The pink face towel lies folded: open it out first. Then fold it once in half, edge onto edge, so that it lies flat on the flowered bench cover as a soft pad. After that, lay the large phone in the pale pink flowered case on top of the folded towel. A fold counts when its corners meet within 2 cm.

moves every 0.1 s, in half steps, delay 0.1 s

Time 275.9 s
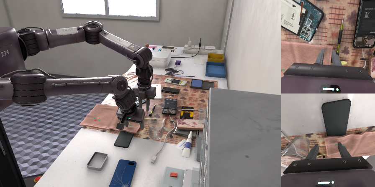C529 R489665455513591540405500532064e412581394 L500667492499600500595500468026e438573525

R495512497 L499512496
R494514498 L496514499
R494516500 L496514501
R494510498 L498508501
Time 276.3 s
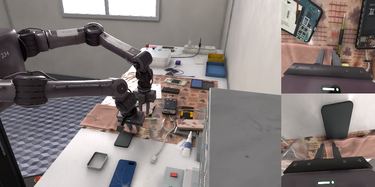C529 R489669455513591539405500532026e412583396 L500671491499600500595501468026e439575524

L498502499
hold
hold
R494504498498500501490 L498502499500500500490
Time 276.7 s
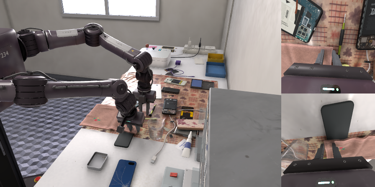C529 R489669455513591539405500532026e412584397 L500671491499600500595500468026e439575524

R494504498498500501490 L498502499500500500490
R494504498500500500490 L498502501500500500490
hold
hold
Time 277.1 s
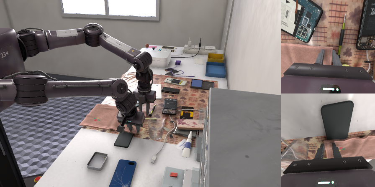C529 R488669455513591539405500532021e411584398 L500671492499600500595501468025e439575524

R497504497498500499492 L498502499500500500491
R497504497500500500492 L496502499500500500492
R497504497501500498492 L496502499501500498492
L498502499501500498492
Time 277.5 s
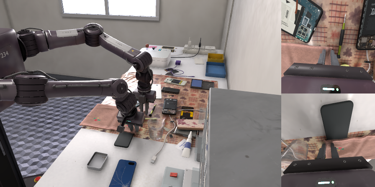C529 R488669455513591539405500532016e411584399 L500671492499600500595500468015e439576524

L498502499500500500495
R495504497500500500495
hold
hold
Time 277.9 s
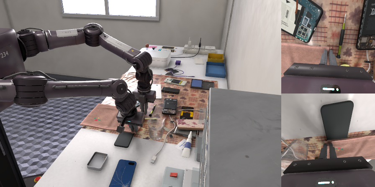C529 R488669455513591539405500532008e412584397 L500671492500600500595500468006e439575524

hold
hold
hold
R492500498 L496496501501500498490
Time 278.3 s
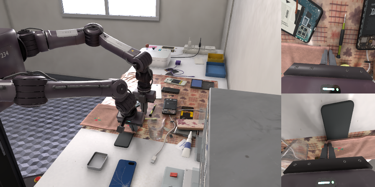C529 R489669455513591539405500532003e412584397 L500671492499600500595500468004e439575524

R488488499499500498500 L491482502
R483472502497500495500 L484464504499500496500
R477450502498500493500e505462460 L476442504498500493500
R470436504496500491500 L471430507497498489500
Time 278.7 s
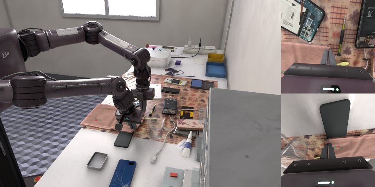C529 R487665456516591538405503532003e412582392 L499666492502600499595498468004e437574528

R467430506495498486500 L466424510495498486500
R466426510494496482500 L464424511494498482500e450470563
R464420511494496478500 L462420511493498480500e441478567
R460420512494498478500 L458420511492498477500e435490565
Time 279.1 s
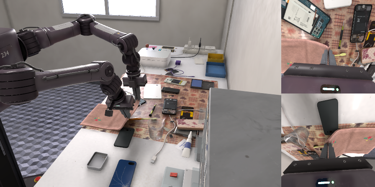C529 R480649458526590534406516530003e412571381 L492649495515599496594485470004e427567542

R462426511493498480500 L460426512493498480500e439502556
R466438510494498482500 L464438509494498482500e449508542
R476454506495498486500 L473454507495498486500
R483470502496498491500e496478501 L482470504496498491500
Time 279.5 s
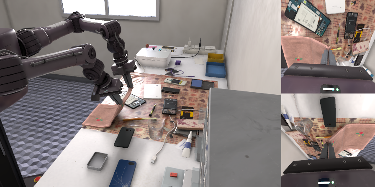C529 R472634460539587531409531527003e410561375 L483634497530595491591469472004e413567555

R491484502e497486503 L490486499
R496496499501500498500 L496496499
R498500499 L498498499
hold
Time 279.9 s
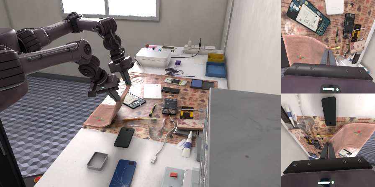C529 R471631460542586530410534527003e409558374 L482632498532594490590466473004e410568558

L496498499501500498500
hold
hold
R498498499
